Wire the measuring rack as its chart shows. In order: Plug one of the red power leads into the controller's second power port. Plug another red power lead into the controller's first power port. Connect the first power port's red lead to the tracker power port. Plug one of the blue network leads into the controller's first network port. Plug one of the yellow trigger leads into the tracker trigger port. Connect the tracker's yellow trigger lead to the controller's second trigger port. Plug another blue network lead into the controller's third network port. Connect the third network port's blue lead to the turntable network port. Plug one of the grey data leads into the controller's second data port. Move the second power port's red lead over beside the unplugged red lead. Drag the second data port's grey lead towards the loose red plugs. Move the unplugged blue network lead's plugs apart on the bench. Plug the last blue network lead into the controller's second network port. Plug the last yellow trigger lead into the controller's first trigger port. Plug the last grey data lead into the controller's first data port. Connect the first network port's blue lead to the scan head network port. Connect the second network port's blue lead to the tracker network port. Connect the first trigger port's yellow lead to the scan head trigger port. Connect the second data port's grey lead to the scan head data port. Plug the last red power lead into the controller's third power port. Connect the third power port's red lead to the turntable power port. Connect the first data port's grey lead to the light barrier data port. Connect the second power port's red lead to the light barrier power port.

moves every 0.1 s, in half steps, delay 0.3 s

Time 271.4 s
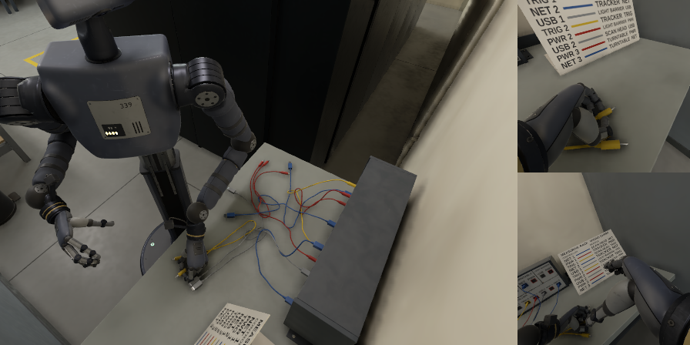C550 R396683338589546498508480402096t515488623i521606624m504606625r487607622l472604602e333672440 L440744338452584473451500587004t518467607i518439608m506457574r491460566l478460559e490684440

Lt502479486i504520485m500500497r500500497
Lt502483491i503517489l501500497
Lm501500497r500500497
Lt503483491m501500497r499500497l500500498
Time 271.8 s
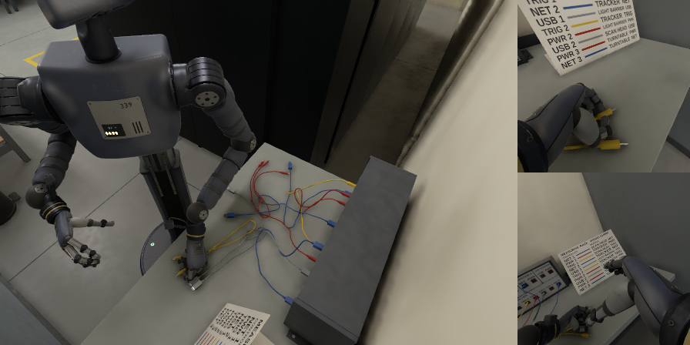C550 R396683338589546498508480402096t515488623i521606624m504606625r487607622l472604602e333672440 L441744338452584473451500587001t518466606i519443608m506457574r491460566l478460559e490684440

Lt503487493i503514491m500500497l500500498
Lt502489495i502512493m500500497r500500497l500499498
Lm500500497l500499498
L501484502500498500500m500500497r500499497l500499498
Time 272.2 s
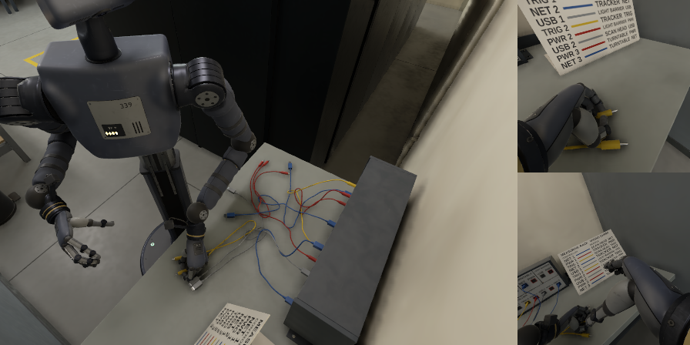C550 R396683338589546498508480402096t515488623i521606624m504606625r487607622l472604602e333672440 L441744338452584473451500587000t516465606i519444608m507457569r490460562l479460556e490684440

L508454504500492500500t502487493i499513492m500500497l500499498
L521428512500480500500m500499498r500499498l500499498
L541414522500462500500m500499498r500499498e466488558
L554414529500448500500t504485492i503515491m500499499
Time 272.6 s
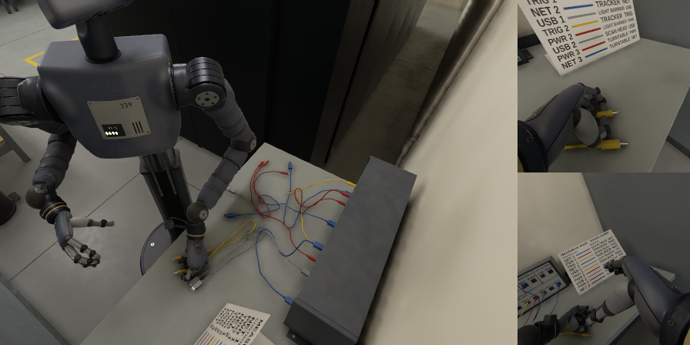C550 R396683338589546498508480402096t515488623i521606624m504606625r487607622l472604602e333672440 L441744338453584473450500587000t516465607i523444609m507457566r490460559l478459553e490684441

L564420535500444497500t504483490i504517489m500499499r499499499
L569436539500442497500t504481488i504519487r499498499
L573454541502442499500t504478486i505520484
L576470545502442499500t504476484i505522482r500499500e453484537
